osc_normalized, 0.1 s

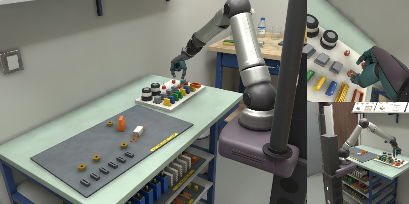R 584 -273 93, 0 0 -100, 100 1 0, 21, tips 15 21 124, 15 72 125, 6 43 72, -10 41 64, -21 38 59. Base. Camera -256 1037 654, 56 -72 -41, -80 -60 -4

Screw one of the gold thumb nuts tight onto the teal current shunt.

[-0.012, 0.150, 0.001, 0.000, 0.000, 0.000, 0.53, 0.000, 0.000, 0.000, 0.000, 0.000, 0.000, 0.001, -0.001, 0.007, 0.000, 0.000, 0.000, 0.000, 0.000, 0.000, 0.000, 0.000, 0.000]
